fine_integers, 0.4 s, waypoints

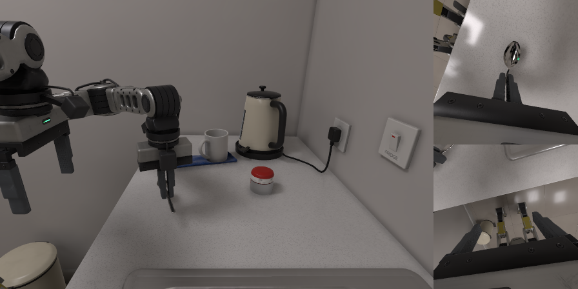R 341 9 1061, 0 0 -100, 0 -100 0, 110. L 510 139 964, 0 1 -100, 93 36 0, 5. Camera 607 -348 1275, 3 93 -37, 100 -2 2
34080,941,106115,-31403,5,-16,11000,51021,13906,96438,-17722,-25905,-112,520

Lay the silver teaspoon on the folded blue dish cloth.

34096,953,106110,-31404,5,-14,11000,49556,19871,97291,-22936,-21409,-20,3
